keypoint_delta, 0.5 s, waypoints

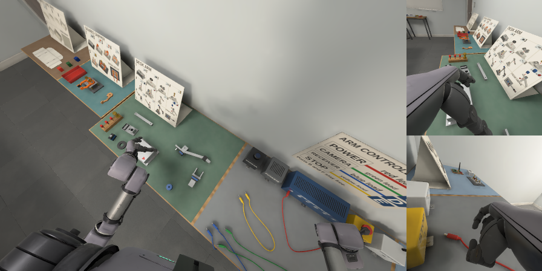R 657 804 -226, 34 94 2, 22 -6 -97, 11, tips 15 28 108, 23 65 109, 5 43 74, -11 40 66, -27 38 59. L -293 662 247, 43 79 43, 82 -15 -55, 96, tips 15 12 123, 26 -105 124, 5 -106 125, -16 -106 122, -40 -102 103. Base. Head 17 66. Camera 1655, 0 91 41, 100 0 0

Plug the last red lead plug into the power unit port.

R558539500466506519470512511t500500500i500500500m500500499r500500499l500500499 L500500500501500501501500500t500500500 B500500500
